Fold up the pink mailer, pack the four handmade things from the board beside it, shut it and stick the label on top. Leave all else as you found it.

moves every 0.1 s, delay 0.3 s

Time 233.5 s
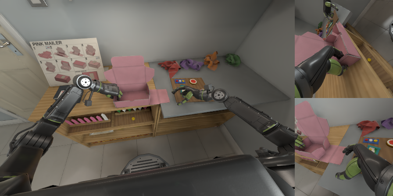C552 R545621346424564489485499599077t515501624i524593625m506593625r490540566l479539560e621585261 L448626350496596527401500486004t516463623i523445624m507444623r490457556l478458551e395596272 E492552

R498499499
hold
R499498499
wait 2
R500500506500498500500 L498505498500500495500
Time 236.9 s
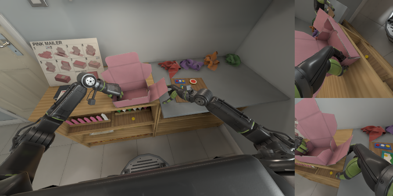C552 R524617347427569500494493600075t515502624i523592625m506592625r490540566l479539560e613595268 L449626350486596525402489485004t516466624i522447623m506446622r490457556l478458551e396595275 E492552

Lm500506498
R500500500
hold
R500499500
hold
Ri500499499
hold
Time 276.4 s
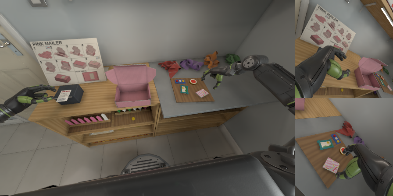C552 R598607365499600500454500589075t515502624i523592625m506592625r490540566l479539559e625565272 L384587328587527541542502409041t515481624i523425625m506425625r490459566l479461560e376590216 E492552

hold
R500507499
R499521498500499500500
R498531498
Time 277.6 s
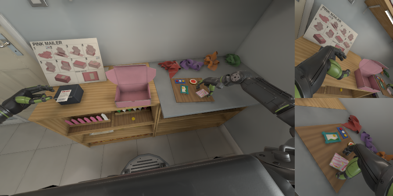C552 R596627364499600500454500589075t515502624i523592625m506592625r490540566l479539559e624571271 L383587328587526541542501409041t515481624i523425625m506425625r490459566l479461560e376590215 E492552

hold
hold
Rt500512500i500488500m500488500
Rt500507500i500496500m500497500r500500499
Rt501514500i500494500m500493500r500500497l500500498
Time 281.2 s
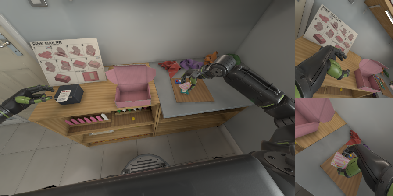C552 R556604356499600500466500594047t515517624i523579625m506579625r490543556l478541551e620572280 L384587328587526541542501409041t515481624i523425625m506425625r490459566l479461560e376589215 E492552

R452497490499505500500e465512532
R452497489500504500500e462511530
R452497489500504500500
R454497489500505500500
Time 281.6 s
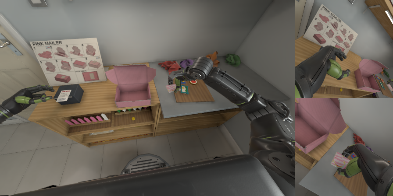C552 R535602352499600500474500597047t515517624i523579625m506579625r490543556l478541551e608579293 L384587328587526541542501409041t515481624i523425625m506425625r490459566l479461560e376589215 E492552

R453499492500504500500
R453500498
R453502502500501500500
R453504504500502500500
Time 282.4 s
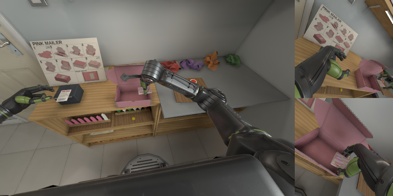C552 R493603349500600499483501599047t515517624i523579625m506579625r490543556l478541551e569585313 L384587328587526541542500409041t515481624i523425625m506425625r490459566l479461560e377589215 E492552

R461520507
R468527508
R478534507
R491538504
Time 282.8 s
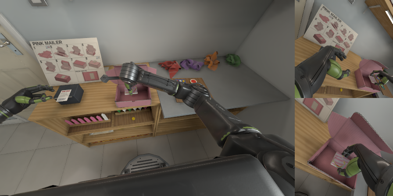C552 R472608352500600500484500599047t515517624i523579625m506579625r490543556l478541551e552582317 L384587328587526541542501409041t515481624i523425625m506425625r490459566l479461560e377589215 E492552

R500537501
R503529500
R503519500i500491499m500491498
Re500501500
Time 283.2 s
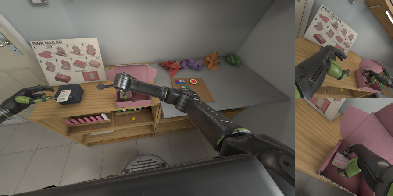C552 R464623354500600499484500599047t515517624i523579625m506579625r490543556l478541551e543586314 L384587328587526541542500409041t515481624i523425625m506425625r490459566l479461560e377589215 E492552

hold
hold
hold
hold
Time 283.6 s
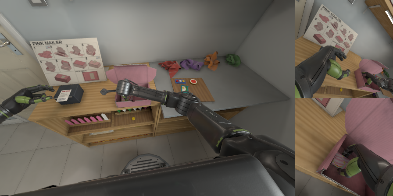C552 R465630355499600500484500599047t515517624i524579625m506579625r490543556l478541551e544590312 L384587328587526541542501409041t515481624i523425625m506425625r490459566l479461560e377589215 E492552

hold
Rt500509499i500496500m500496499
Rt500499500i500499500m500499500
Rt500498500i500502500m500502500
R501500499t500496500i500504500m500504500
Rt500494500i500506500m500506500r500499502l500499501
Ri500506500m500506500r500497503l501497503
Rt500497500i500506500m500505500r500498506l500498505
Rm500504500r500499504
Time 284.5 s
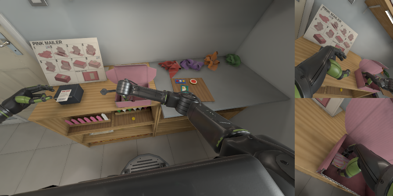C552 R465630354499600500484500599052t515514624i524580626m506581625r490543556l478541551e544590312 L384587328587526541542501409041t515481624i523425625m506425625r490459566l479461560e377589215 E492552

R501488499l500500502
R501469498r500500502l501500502
R504455497t500503500m500499500r500500505l501500504
R509455495t500509500i499496500m500495500r500500503l501500502
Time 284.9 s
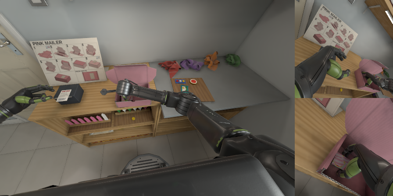C552 R465630354499600500484500599062t515509624i524587626m506587625r490540561l478539555e544590313 L384587328587526541542501409041t515481624i523425625m506425625r490459566l479461560e377589215 E492552

R519462493t500502500i500499500m500499500r500500502l500500502e512485508
R532470491t500506500i500495500m500496500r500500499l500501499e525489507
R542479493t500495500i500499500m500499500r500500501l500500501
R547488496
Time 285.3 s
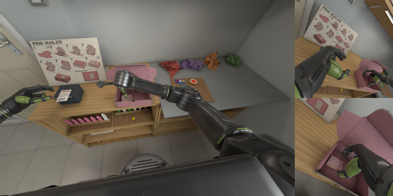C552 R467612353499600500484500599056t515514624i524586626m506585625r490540565l479539559e547583316 L384587328587526541542501409041t515481624i523425625m506425625r490459566l479461560e377589215 E492552

R549494498
R551495499
R551495499
R551496498e546496487
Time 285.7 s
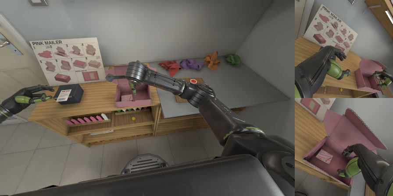C552 R483604351499600500484499599057t515512625i524584626m506584625r490540566l479539559e560582317 L384587328587526541542501409041t515481624i523425625m506425625r490459566l479461560e377589215 E492552

R550497500500502500500t500496500i500503500m500503500e544494485
R547498506500504500500e538494484
R545499512499506499500t500492500i500507500m500508500
R544499516500508499500
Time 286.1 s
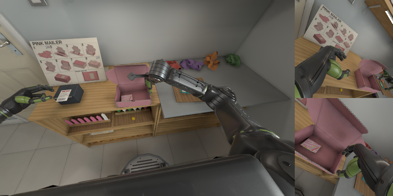C552 R504603350499600500484500599059t515510624i524584626m506584625r490540566l479539560e580582312 L384587327587526541542501409041t515481624i523425625m506425625r490459566l479461560e376589215 E492552

R544499518500509500500t500491500i500509500m500509500
R544498519500509500500
R545499519500510500500t500492500i500509500m500509500
R545500518500509500500m500506500
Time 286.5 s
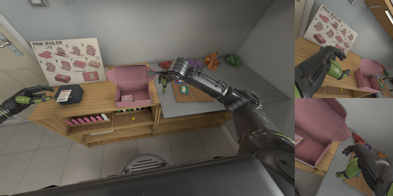C552 R524603355500600500493500600073t515503625i524591626m506591625r490540566l479539560e595580305 L384587328587526541542501409041t515481624i523425625m506425625r490459566l479461560e376590215 E492552

R544501518500509500500t500494499i500505499m500506500
R545502519500509500500
R544505520501508500500e515493488
R544508520501507500500e514494488
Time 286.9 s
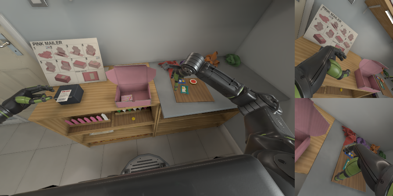C552 R543603363499600500507500600094t515493624i524602626m506601625r490540566l479539560e604577298 L384587328587526541542501409041t515481624i523425625m506425625r490459566l479461560e376590215 E492552

R533506515500505500500e508496493
R516502506
R504499501
R500499499
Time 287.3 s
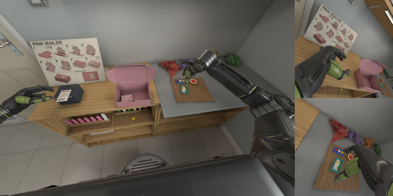C552 R563605372499600500519500598096t515489624i524601626m506604625r490540566l479539560e610574293 L384587328587526541542501409041t515481624i523425625m506425625r490459566l479461560e376589215 E492552

hold
hold
R501515500m500499500
R502530500t500505501i500501500m500497500r500500499l500500499
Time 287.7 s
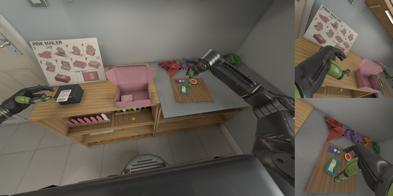C552 R567606374499600500521500598096t515489624i524601626m506604625r490540566l479539560e611574292 L384587328587526541542501409041t515481624i523425625m506425625r490459566l479461560e376589215 E492552

R501535500t500502500m500499500r499500500l500501500
R501531500501501500500r500500501
R500525500t500498500r500500501
R500519500l501500500
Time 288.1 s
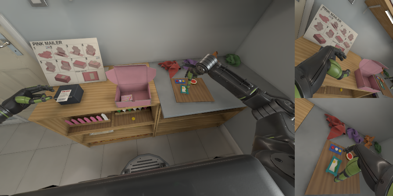C552 R567613374499600500521501598096t515491624i524601626m506603625r490540566l479539560e611576291 L384587328587526541542501409041t515481624i523425625m506425625r490459566l479461560e376589215 E492552

R500517500
R499516500
R500510499
hold
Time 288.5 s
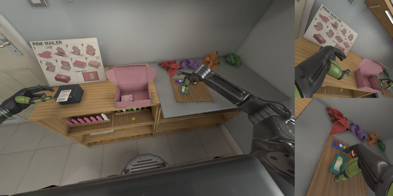C552 R567624374499600500522500598096t515491624i524602625m506603625r490540566l479540560e610581290 L384587328587526541542501409041t515481624i523425625m506425625r490459566l479461560e376589215 E492552

hold
Rt500513500i500490500m500488500
Ri500489500
Rt500511500i500491499m500488500
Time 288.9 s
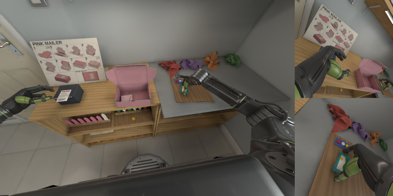C552 R567629374499600501522500598096t515491624i524602625m507603625r490540566l479539560e609582289 L384587328587526541542501409041t515481624i523425625m506425625r490459566l479461560e376589215 E492552

Ri500498499
Rt500505500i500500501m500498500r500500499
Rt500512500i500497501m500496500r500500498l500500498
Rt501519500i500492501m500492500r500500497
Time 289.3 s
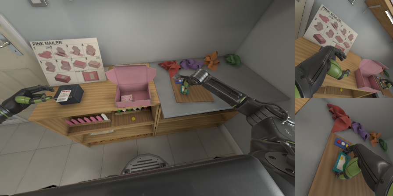C552 R567629374499600501522499598076t515502624i524592625m507593625r490540566l479539560e609582289 L384587328587526541542501409041t515481624i523425625m506425625r490459566l479461560e376589215 E492552

Rt501519500i500491500m499491500r500500497l500500497
Rt501519500i499491500m499490500r500500497
Rr500500497l501500498
Rr500500497l501501498
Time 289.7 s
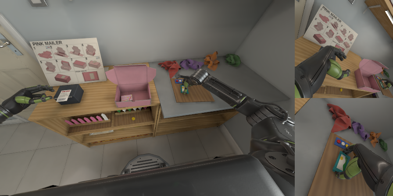C552 R567629374499600501522500598074t515504624i524592626m507593625r490540565l479540558e609582289 L384587328587526541542501409041t515481624i523425625m506425625r490459566l479461560e376589215 E492552

Rr500500497l501501498
R501497500l500500498
R502491499r500501497l500500498
R502482499
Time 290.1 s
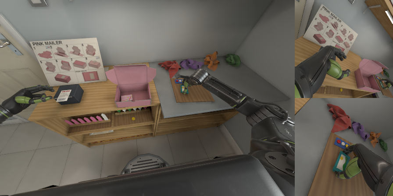C552 R567629374499600501522499598073t515504624i523592625m506592625r490540561l479540555e609582289 L384587328587526541542501409041t515481624i523425625m506425625r490459566l479461560e376589215 E492552

R501475499t500519499m500490499l500501498
R500469499
R500465498r499501499e503486505
R500471498
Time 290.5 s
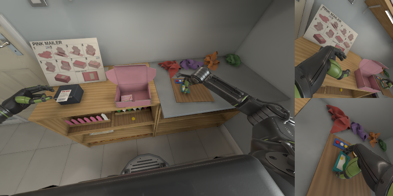C552 R567624374499600500522500598073t515504624i523592625m506592625r490541558l479540553e610580290 L384587328587526541542501409041t515481624i523425625m506425625r490459566l479461560e376589215 E492552

R501486499
Rr500501499l500501499
hold
hold
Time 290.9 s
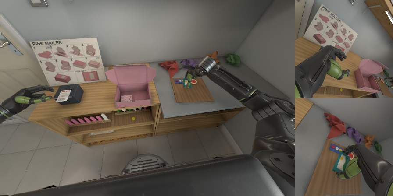C552 R567612374499600501522500598073t515504624i523592625m506592625r490542557l478541551e611576291 L384587328587526541542501409041t515481624i523425625m506425625r490459566l479461560e376589215 E492552

hold
R483490491500496500500
R466481482500493500500
R459481478500492500500
R458488477500492500500
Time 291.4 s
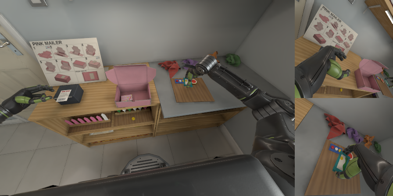C552 R567611374499600500522500598073t515504624i523592625m506592625r490542556l478542551e611576291 L384587328587526541542501409041t515481624i523425625m506425625r490459566l479461560e376589215 E492552

R458492477500492500500
R457494478500493500500
R454495477499493500500e478504518
R454495478499492500500
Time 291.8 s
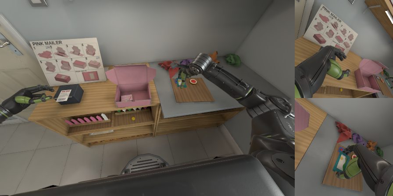C552 R550605365499600501511499599073t515504624i523592625m506592625r490542556l478542551e607577295 L384587328587526541542501409041t515481624i523425625m506425625r490459566l479461560e376589215 E492552

R456493479500492500500
R457494479500492501500
R456496483500493501500
R455499488499494500500
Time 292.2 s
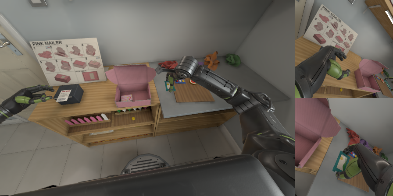C552 R530603356500600500499500600073t515504624i523592625m506592625r490542556l478542551e598579303 L384587328587526541542501409041t515481624i523425625m506425625r490459566l479461560e376589215 E492552

R453503495499495500500
R454507503e460501514
R456510508500498500500
R459513511501498501500
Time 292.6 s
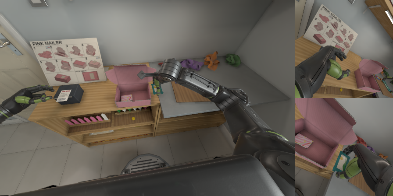C552 R510601349499600500489500599073t515504624i523592625m506592625r490542556l478542551e583581310 L384587328587526541542501409041t515481624i523425625m506425625r490459566l479461560e376589215 E492552

R470524512501499501500
R481536512
R492542509
R500543504
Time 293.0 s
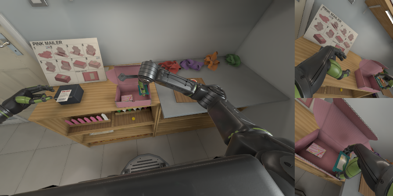C552 R490606352500600499485500599073t515504624i523592625m506592625r490542556l478542551e566583315 L384587328587526541542500409041t515481624i523425625m506425625r490459566l479461560e377589215 E492552

R503535501e504513492
R502525500t499519499m501490499r500501500e503508495
R501512500
R501503499
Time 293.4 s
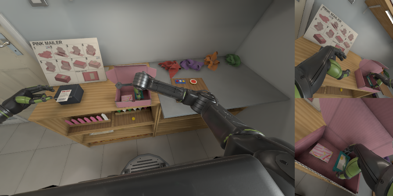C552 R485623356500600499485501599073t515504624i523592625m506592625r490542556l478542551e562590312 L384587327587526541542501409041t515481624i523425625m506425625r490459566l479461560e377589215 E492552

hold
hold
hold
Rt502519500i500491501
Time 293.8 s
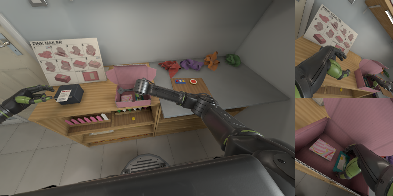C552 R485630356499600500485500599073t514504624i523592625m507592625r490543556l478542551e563592311 L384587328587526541542501409041t515481624i523425625m506425625r490459566l479461560e377589215 E492552

Rt502514500i500493501m499492500
Rt500505500i500498500m500497500
Rt499499500i500501500m500501500
Rt499497500i500503500m500503500
Rt500496500i500505500m500505500
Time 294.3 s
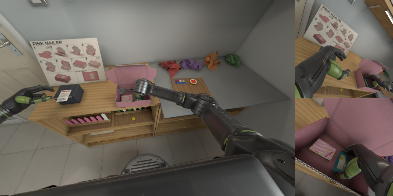C552 R485630356499600500485500599073t514504624i524592626m507592625r490543556l478542551e563592311 L384587328587526541542501409041t515481624i523425625m506425625r490459566l479461560e377589215 E492552

Rt501494500m500506500r500498503l500498504
Rt501496500m500506500r500497504l500499503
Rt501498500m499505501r500498507l501498506
R501496500m499504501l500500503
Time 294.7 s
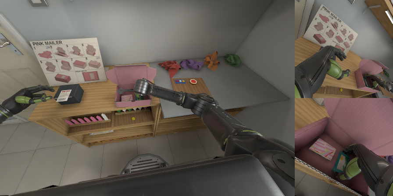C552 R485630356499600500485500599081t513499624i524596626m507595625r490543556l478542551e563592311 L384587328587526541542501409041t515481624i523425625m506425625r490459566l479461560e377589215 E492552

R501479499r500499503l500500503
R500459498m500498500r500500502l500500502
R503451496m500496500r500500502
R508454493r500500502
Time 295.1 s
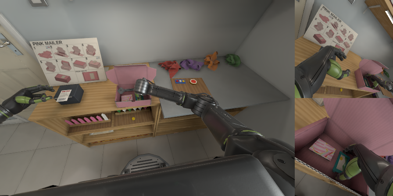C552 R485629356499600500485500599088t514496624i524597626m506601626r490540563l478540556e563592311 L384587328587526541542501409041t515481624i523425625m506425625r490459566l479461560e377589215 E492552

R521464490l501500501e515484506
R533473488r500500501
R543483491l500499501
R548490495l500499501
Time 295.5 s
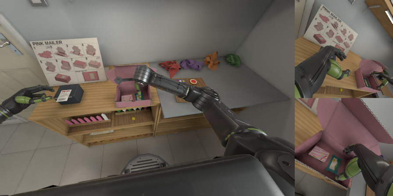C552 R489608353499600500485500599086t515496624i524597626m506597626r490540565l478540558e566583315 L384587327587526541542501409041t515481624i523425625m506425625r490459566l479461560e377589215 E492552

R548494501
R547496506t500502501
R546499513500502500500t501506501i500498500m500498500r500500499l500500499
R545500520500503500500t501500500i500501500m500501500r500501500l501500500e533491484
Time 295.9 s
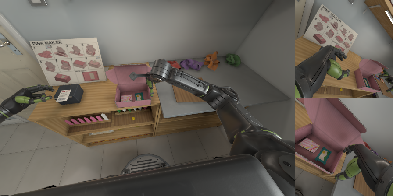C552 R506603351499600500485499599086t515496624i524597626m506597626r490540566l479539560e578582312 L384587328587526541542501409041t515481624i523425625m506425625r490459566l479461560e376589215 E492552

R543500523500503500500t500504500i500498500m500498499r500500499l500500499
R544499525500503500500t500497500i500501500m500501500r500500501l500500501
R544499524500502500500t500504500i500497500m500497500r500500499l500500499
R545498524500502500500t500498500i500501500m501500500r500500501l500500501
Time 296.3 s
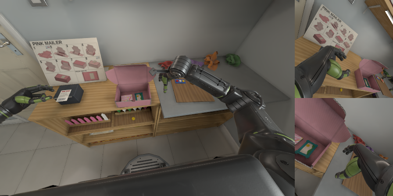C552 R525603358499600500487500599083t515499625i524597626m506597626r490540566l479539559e595579305 L384587328587526541542501409041t515481624i523425625m506425625r490459566l479461560e376589215 E492552

R544499523500503500500t500504500i500498500m500497500r500500499l501500500
R544500523500503500500t500497500i500501500m500500499r500500501l500500501
R543500524501503500500t500504500i500498500m500497500r500500499l500500499
R543499525t500497499i500501500m500499500r500500501l500500501
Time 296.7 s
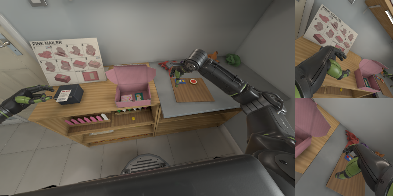C552 R544602369499600500491500600081t515500625i524596626m506595625r490540566l479539559e604576299 L384587328587526541542501409041t515481624i523425625m506425625r490459566l479461560e376589215 E492552

R543498525500502500500t500504500i500498500m500497500r500500499l500500499
R542499523500503500500t500498500i500501500m500501500r500500501l501500500e504492499
R542503523t500499500i500499500
R542505524501502499500
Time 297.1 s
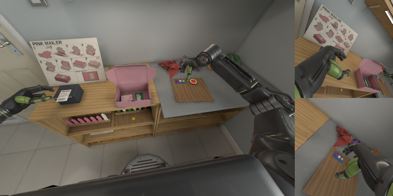C552 R563602379499600500495500600079t515500625i524595626m506593625r490540566l479539560e609573295 L384587328587526541542501409041t515481624i523425625m506425625r490459566l479461560e376589215 E492552

R541507525501502499500
R539506523501502500500
R524503514
hold
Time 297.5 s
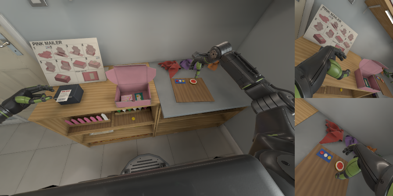C552 R582604390499600499498501600079t515500625i524594626m506594625r490540566l479539559e609571296 L384587328587526541542501409041t515481624i523425625m506425625r490459566l479461560e376589215 E492552

R500498499
hold
hold
hold
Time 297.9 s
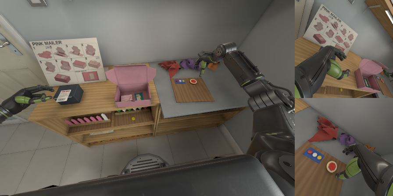C552 R590606395499600500499500600079t515500625i524594626m506594625r490540567l479539559e607571298 L383587327587526541542501409041t515481624i523425625m506425625r490459566l479461560e376589215 E492552

R498515498
R496530497
R497535497
R499531497
R499525497
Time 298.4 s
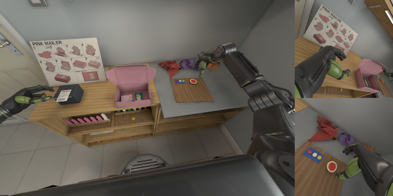C552 R590608395499600500499500600079t515499625i524594626m506594625r490540567l479539559e607572298 L384587328587526541542501409041t515481624i523425625m506425625r490459566l479461560e376589215 E492552

R499519498
R499516499
R500515499
R501509499
